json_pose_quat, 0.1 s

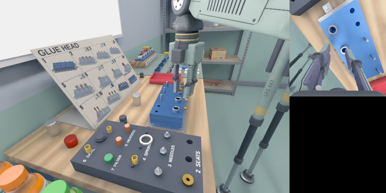R 543 -210 72, 0 0 -100, 26 -96 0, 34. Base. Camera 828 105 277, -37 -80 -48, -89 45 -6
{"arm": {"position": [0.543, -0.210, 0.072], "rotation": [0.002, 0.991, 0.133, -0.001], "gripper": 0.034}, "base": [0.000, 0.000, 0.000]}

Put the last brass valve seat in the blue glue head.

{"arm": {"position": [0.575, -0.166, 0.068], "rotation": [0.000, 0.991, 0.134, 0.000]}}
